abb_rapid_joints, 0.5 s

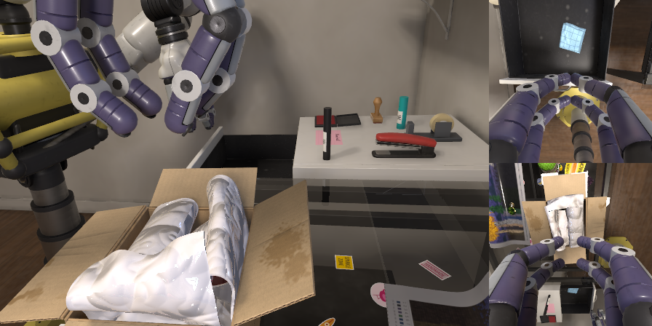R joints 128 28 -104 59 -65 108 17, 816 -369 1051, 0 0 -100, -97 -25 0, 28, tips 30 -27 235, 29 27 234, -29 27 234, -29 -27 235. L joints 138 39 -110 133 -66 79 10, 470 215 830, 16 6 -99, 25 -97 -1, 0, tips 29 11 234, 29 -11 235, -29 -10 234, -29 12 234. Torso joints 349. Camera 1032 -636 1125, -41 82 -40, 91 41 -7
T_ROB_R: MoveAbsJ [127.9,28.4,-104.3,58.9,-65.0,108.2,16.5], vmax, fine, tool0;
T_ROB_R: g_MoveTo 28.3;
T_ROB_R: Set_thumb [29.8,-26.7,234.6];
T_ROB_R: Set_index [29.5,27.1,234.4];
T_ROB_R: Set_middle [-29.5,27.4,234.2];
T_ROB_R: Set_ring [-29.5,-27.2,234.6];
T_ROB_L: MoveAbsJ [138.3,39.4,-109.5,133.1,-66.5,78.7,10.2], vmax, fine, tool0;
T_ROB_L: g_MoveTo 0.0;
T_ROB_L: Set_thumb [29.5,10.6,234.4];
T_ROB_L: Set_index [29.5,-11.2,234.8];
T_ROB_L: Set_middle [-29.5,-10.0,234.4];
T_ROB_L: Set_ring [-29.5,12.2,234.2];
Set_torso [349.4];

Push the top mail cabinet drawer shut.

T_ROB_R: MoveAbsJ [127.9,28.6,-104.3,59.3,-65.0,108.0,16.7], vmax, fine, tool0;
T_ROB_R: g_MoveTo 28.4;
T_ROB_R: Set_index [29.5,27.8,234.7];
T_ROB_R: Set_middle [-29.5,28.1,234.5];
T_ROB_R: Set_ring [-29.5,-27.1,234.5];
T_ROB_L: MoveAbsJ [137.1,29.0,-107.9,137.9,-68.2,71.3,23.7], vmax, fine, tool0;
T_ROB_L: Set_thumb [29.5,8.0,232.6];
T_ROB_L: Set_index [29.5,-7.3,232.9];
T_ROB_L: Set_middle [-29.5,-6.9,233.3];
T_ROB_L: Set_ring [-29.5,8.8,232.7];
